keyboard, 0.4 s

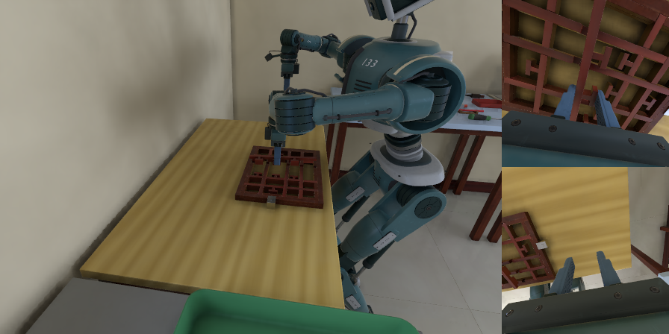R 150 346 1230, 0 100 1, 17 0 99, 39. L 92 492 906, 0 100 0, -8 0 -100, 33. Base. Camera 548, 0 50 86, 100 0 0

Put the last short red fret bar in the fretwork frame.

L> d3 f11 w15 e4 x33
